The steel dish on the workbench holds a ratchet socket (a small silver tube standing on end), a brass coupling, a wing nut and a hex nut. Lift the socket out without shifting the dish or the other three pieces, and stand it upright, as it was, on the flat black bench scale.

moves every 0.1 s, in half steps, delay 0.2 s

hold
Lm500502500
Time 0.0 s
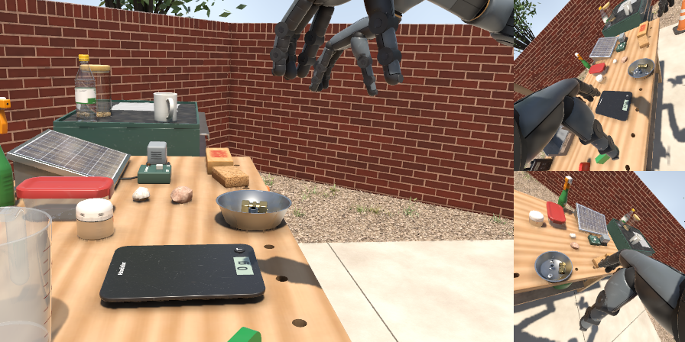C514 R541518480499600500421500561096t517487622i529606624m506607625r482607621e637485511 L522509384500600500579500439096t517513622i529394623m506393625r482393621e578525318

Lm500519499r501511502
Lm500544486r504542495
Li500501500m500556464r505563468
Lm500543457r504553450
Lm500520468r501526455
hold
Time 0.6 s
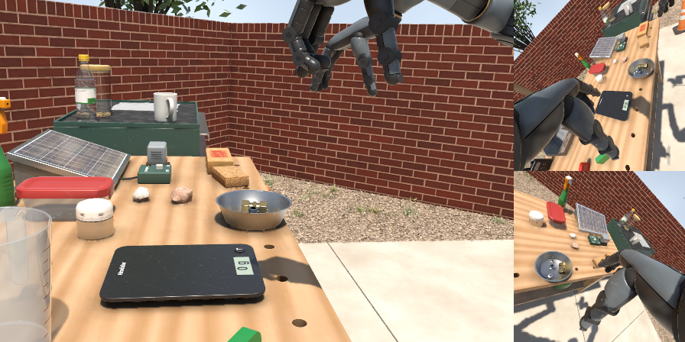C514 R541518480499600500421500561096t517487622i529606624m506607625r482607621e637485511 L522509384500600500579500439076t517513622i529395624m506446602r487448605e578525318

R500500500 L500500500m500502493
Li500501501m500500495r500499495
L497502512t500494502i499511502
L492506533t500489502i498517502
L486512559500498500500t500488501
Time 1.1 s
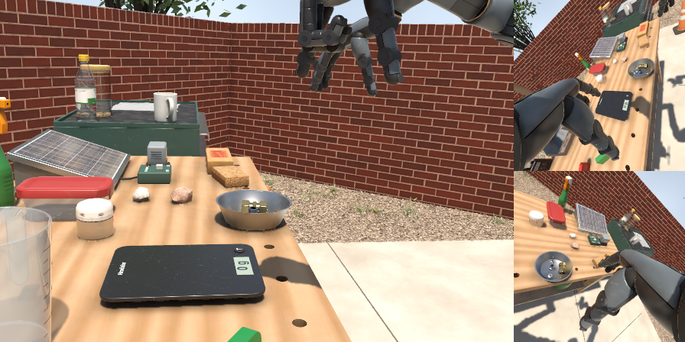C514 R541518480499600500421500561096t517487622i529606624m506607625r482607621e637485511 L522509384500600500579500439070t517513622i529395624m506457576r487460568e578525318

L480518584t500488500i499510499
L475522598t500490499i499509499
L473526604502498502500t500488500i499510500
L473528606t500487500i499512500
L475530598502498502500t500488500i499512500e459464545
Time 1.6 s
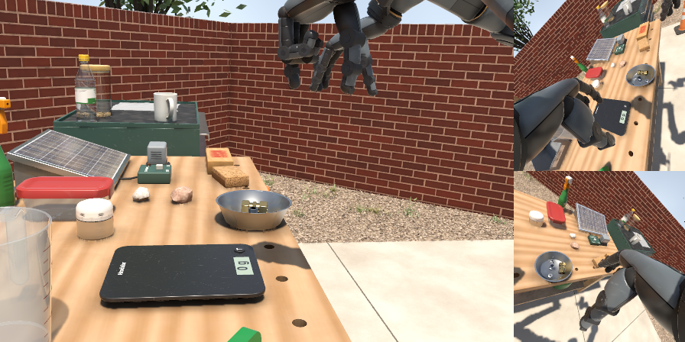C514 R541518480499600500421500561096t517487622i529606624m506607625r482607621e637485511 L517514404501600499580499439042t517495623i527417625m506456575r487460567e573514320

L473532596502496502500t500490500i500506500e443522570
L473538602t500492500i500505500e440546584
L473542604504498500500t500501500i500501500
L475546602t500494499i499513497m500500499r500500499
L479552600502498502500t500499500i500501500m500500501r500501500
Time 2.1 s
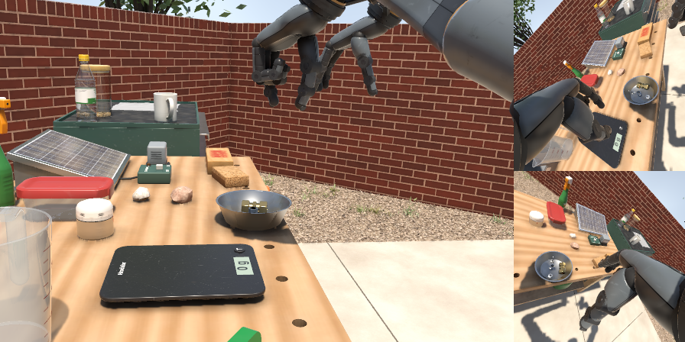C514 R541518480499600500421500561096t517487622i529606624m506607625r482607621e637484511 L509523430501600499581499441021t517480624i526429625m506456575r487460567e560509335

L480558594t500496500m500500501r500501500
L480564588502498502500t501493499i500503499m500500499r500500499
L480572582t501482496i498517495m500500497r500500497
L483574569502498502500t500499500i500501500m500500499r500499500
L488574555t499505501i501492502m500500501
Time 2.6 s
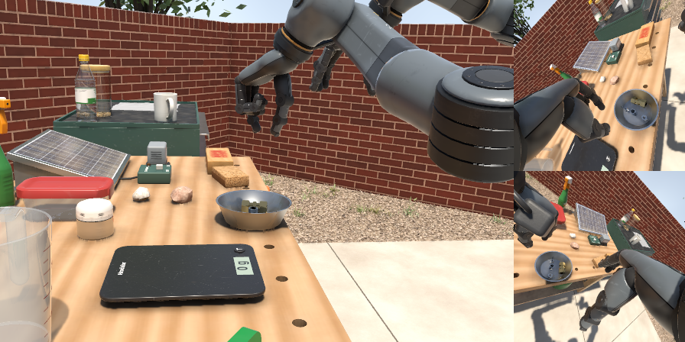C514 R541518480499600500421500561096t517487622i529606624m506607625r482607621e637484511 L503539455501600500582499443012t518474623i525436624m506456575r487460566e552518358

L493570539500498502500
L496566524r500500501
L497556514
L497546508
L500534506
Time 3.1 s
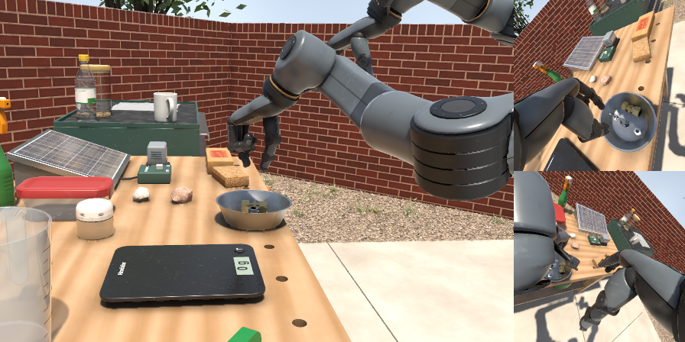C514 R541518480499600500421500561096t517487622i529606624m506607625r482607621e637484511 L500557467500600499583499444016t517476623i525432625m506456575r487460566e552526370

L500520502
L500510500
hold
L502502500
hold
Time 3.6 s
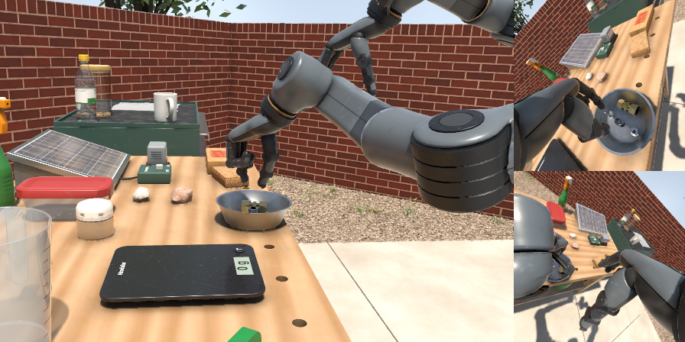C514 R541518480499600500421500561096t517487622i529606624m506607625r482607621e637485511 L499564468500600500583500444016t517476623i525431625m506456575r487460567e553530370

L500500500500498500500
L500498500
hold
L502508504
L503522508
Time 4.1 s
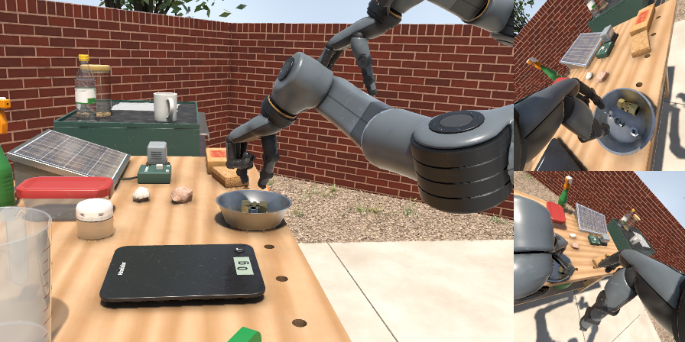C514 R541518480499600500421500561096t517487622i529606624m506607625r482607621e637485511 L499564467500600500583500445016t517476623i525431625m506456575r487460567e553530370

L503536510
L500542506
L500542502e504510498
L502538500
L500530498
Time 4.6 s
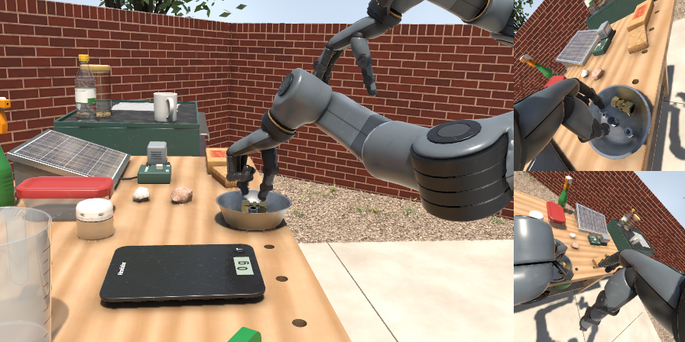C514 R541519480499600500421500561096t517487622i529606624m506607625r482607621e637485511 L500572469500600500583500445016t517476623i525431625m506456575r487460567e554533372

L500524500
L500518500
L500512500
L500506500
hold
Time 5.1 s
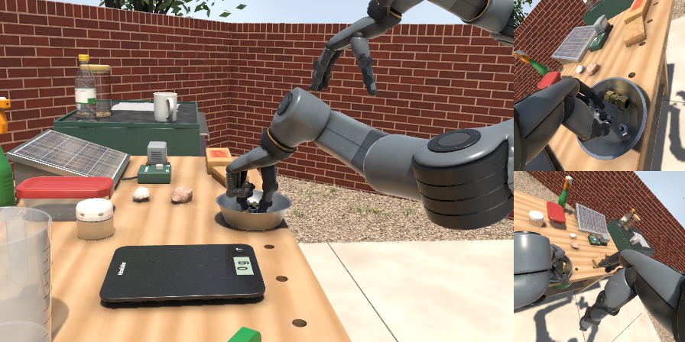C514 R541518480499600500421500561096t517487622i529606624m506607625r482607621e637485511 L500579469500600500583500445016t517476623i525431625m506456575r487460567e555535371

hold
hold
Lt500495500i499505500
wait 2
Lt500497500i499505500
Lt500497500i499505500
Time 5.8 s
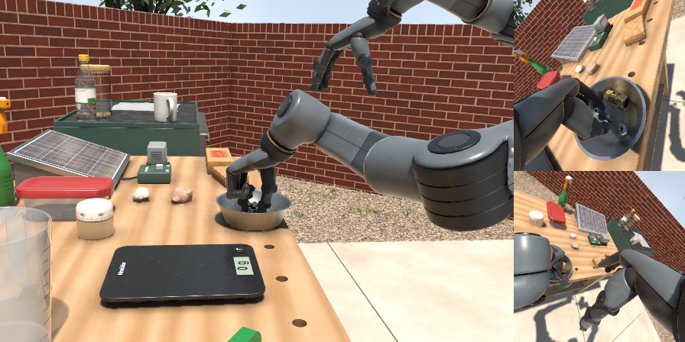C514 R541518480499600500421500561096t517487622i529606624m506607625r482607621e637485511 L500580469500600500583500445010t517472623i525436625m506456575r487460567e555535372

Li499505500
Lt500496500i499506500
Lt501498500i500504499
Lt501494498i499507497m500500498r500500498
L502502500t501490497i499509496m500500497r500500497
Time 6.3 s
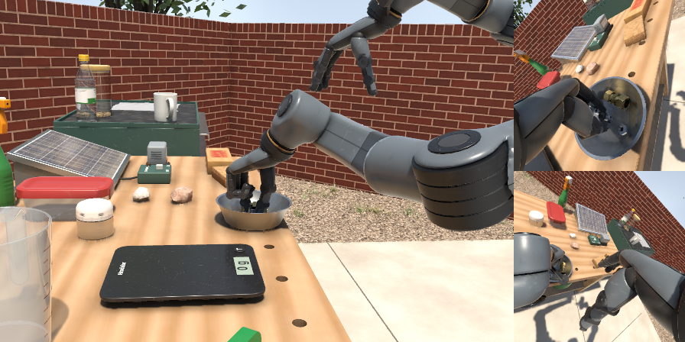C514 R541518480499600500421500561096t517487622i529606624m506607625r482607621e637485511 L500580469500600500583500445005t516470624i525440626m506456575r487460567e555535372

L502494500
L500480500t502489498i499510497m500500497r500500497
L500460500m500500497r500500497
L502442500m500500497
L502436500m500500497r500500497
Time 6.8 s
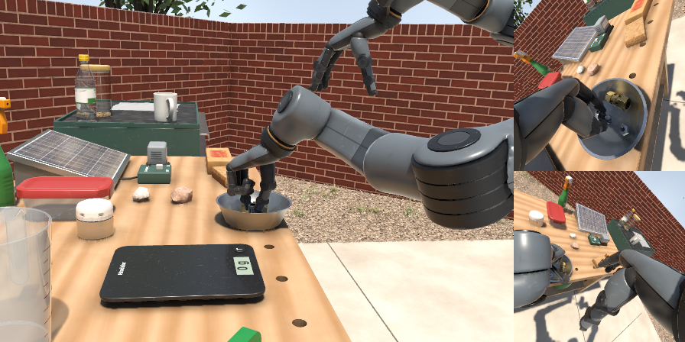C514 R541519480499600500421500561096t517487622i529606624m506607625r482607621e637485511 L500577469500600500583500445003t515469623i525441625m506456571r487460563e555535371

L502442500
L500460500t504490497m500500497r500500497
L500482500
Lm500500497r500499498
L500500500
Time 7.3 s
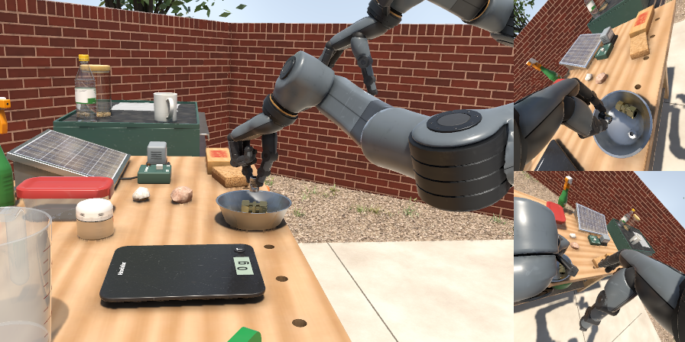C514 R541518480499600500421500561096t517487622i529606624m506607625r482607621e637485511 L500564469500600500583500445003t515468623i525441625m506456567r487460559e553530371

hold
L495498490i499511496m500499499r500499499
L488496473
L479494451e499488460
L469492432e502484444
L462494416e506484435
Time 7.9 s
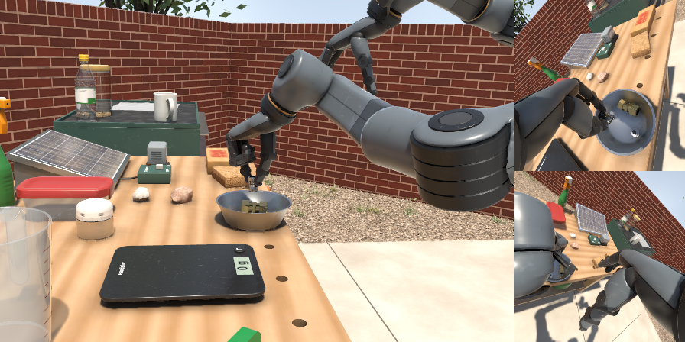C514 R541518480499600500421500561096t517487622i529606624m506607625r482607621e637485511 L499563467500600500583500445004t516468623i525441625m506455564r487458557e553530369

L458494409
L457494407
L457496405
L458500409
L458502411
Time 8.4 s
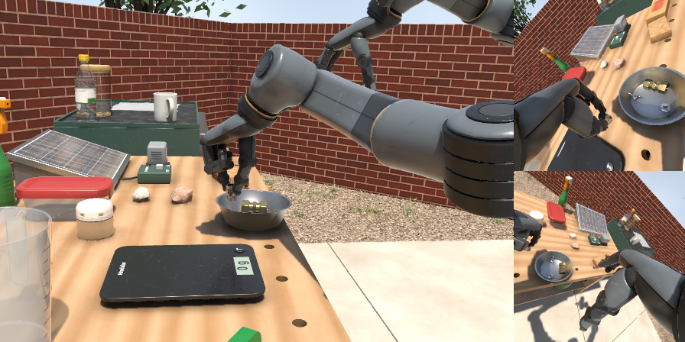C514 R541518480499600500421500561096t517487622i529606624m506607625r482607621e637485511 L489562444500600500583500445004t516468623i525441625m506455564r487458557e555525353

L462504418
L465506422
L469510430500500500500e512482469
L472516438
L476522448
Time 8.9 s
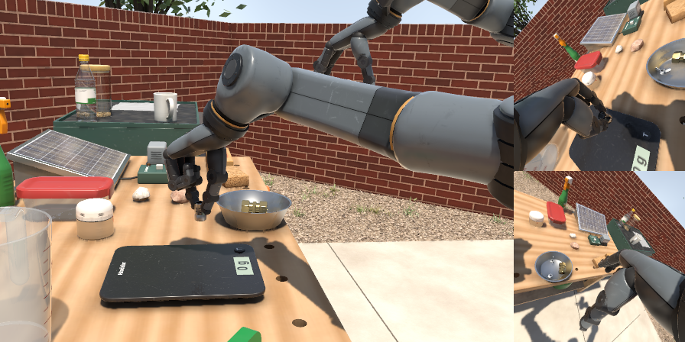C514 R541518480499600500421500561096t517487622i529606624m506607625r482607621e637485511 L478563421500600500584500445004t516468623i525441625m506455564r487458557e559521341

L481528457
L486532471
L491536483
L495534492
L500530496
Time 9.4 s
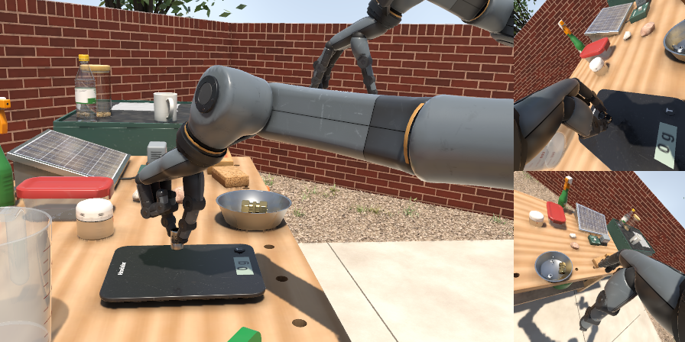C514 R541518480499600500421500561096t517487622i529606624m506607625r482607621e637485511 L472569407500600500583500445004t516468623i525441625m506455564r487458557e561520336

L500522498
L500514500
L502508502
hold
hold
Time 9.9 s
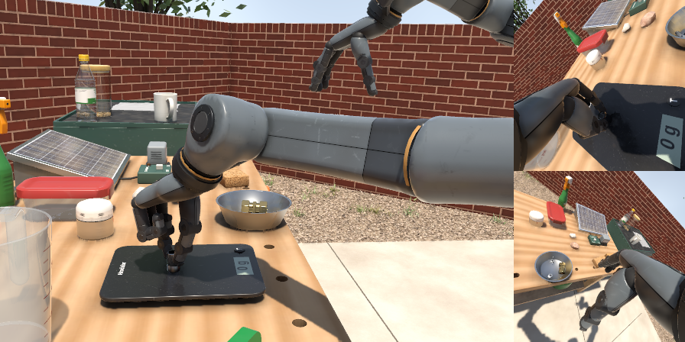C514 R541518480499600500421500561096t517487622i529606624m506607625r482607621e637485511 L471576406500600500583500445004t516468623i525441625m506455564r487458557e562523337

hold
Lt503493498i499508497r500499500
Lt501498499i500503499r500499500
Lt500501500i500499500r500501500
Lt500501500i500498500r500501500
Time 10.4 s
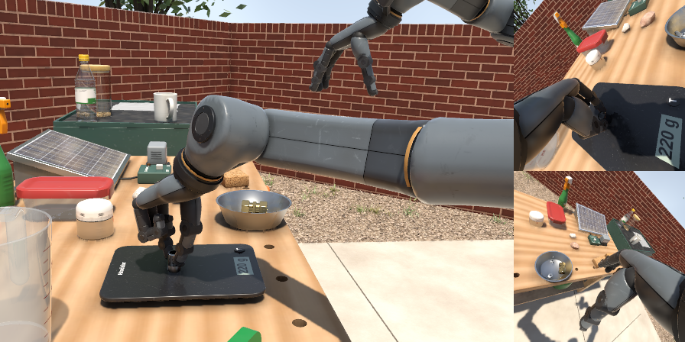C514 R541518480499600500421500561096t517487622i529606624m506607625r482607621e637485511 L471576406500600500583500445004t516469623i525442625m506455564r486458557e562523337

Lt500501500i500498500
Lt500502500i500498500
Lt501506500i501493500m500500502r500500502
Lt501511500i501488500m500501505r500501505
Li501489500m500502507r500502506
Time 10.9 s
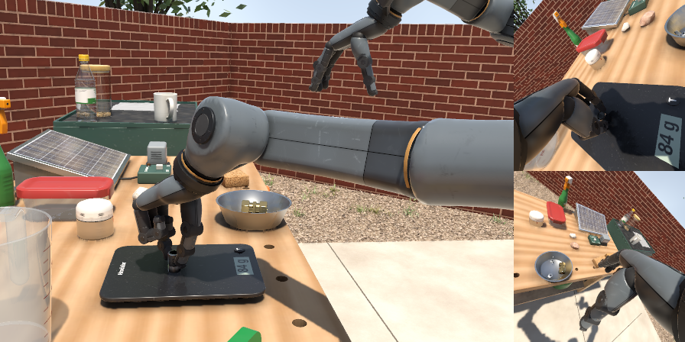C514 R541518480499600500421500561096t517487622i529606624m506607625r482607621e637485511 L471577406500600500583500445008t516471623i525439625m506455564r487458557e562523337

Lt501506500m500501507r500502506
Lt500502500m500500506r500500505
Li500499500r500500504
L500498500
L500488500m500500501
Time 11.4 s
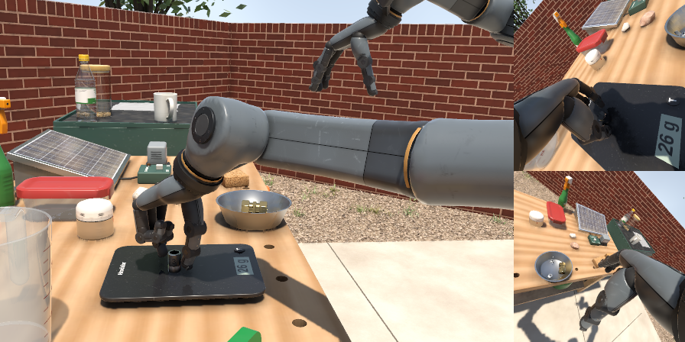C514 R541518480499600500421500561096t517487622i529606624m506607625r482607621e637485511 L471577406500600500583500445023t517481623i526427625m506457572r487460564e562523337

L500476500
L502458500
L502442498
L504424496
L510418495500502500500
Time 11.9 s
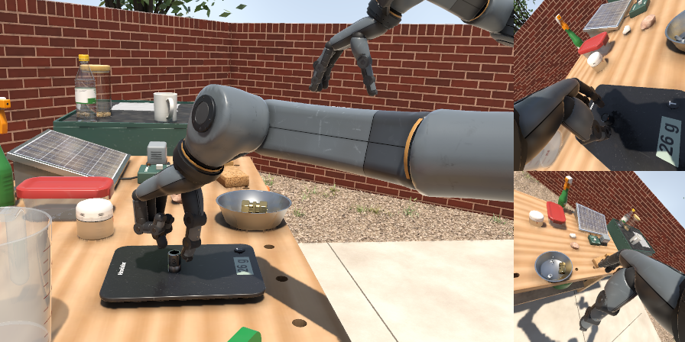C514 R541519480499600500421500561096t517487622i529606624m506607625r482607621e637485511 L471572406500600500583500445024t517482623i526426625m506456574r487460567e562521336

L517418491e505454482
L525428486
L525444484
L523468484
L513484491
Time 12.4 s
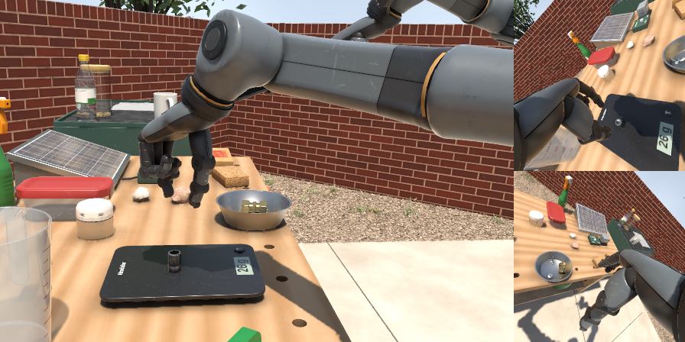C514 R541519480499600500421500561096t517487622i529606624m506607625r482607621e637485511 L475551404499600500583500444024t517482623i526426625m506456575r487460567e563511331

hold
hold
hold
hold
hold
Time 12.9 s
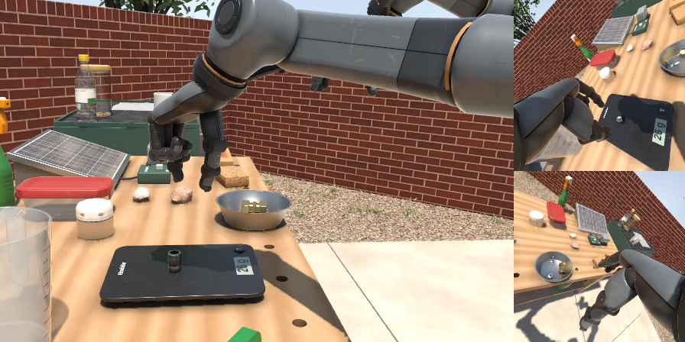C514 R541518480499600500421500561096t517487622i529606624m506607625r482607621e637485511 L478547402500600500583500445024t517482623i526426625m506456575r487460567e565507329

hold
hold
hold
hold
hold
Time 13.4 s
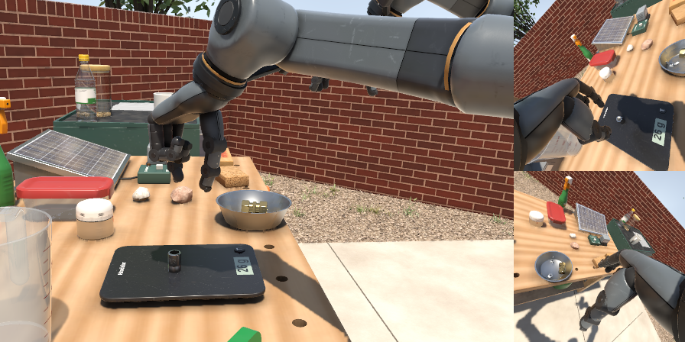C514 R541518480499600500421500561096t517487622i529606624m506607625r482607621e637485511 L478547402500600500583500444024t517482623i526426625m506456575r487460567e565507329

hold
hold
hold
hold
hold
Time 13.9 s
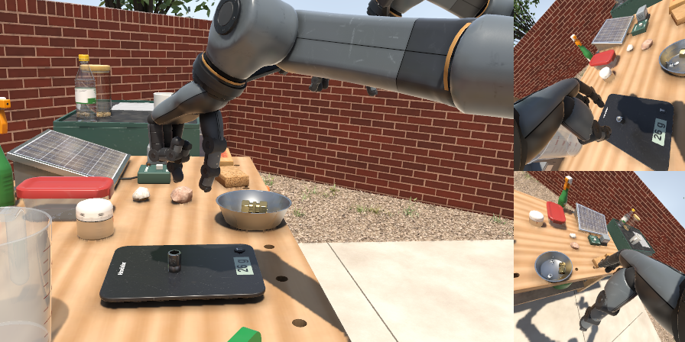C514 R541518480499600500421500561096t517487622i529606624m506607625r482607621e637485511 L478547402500600500583500444024t517482623i526426625m506456575r487460567e565507329

done
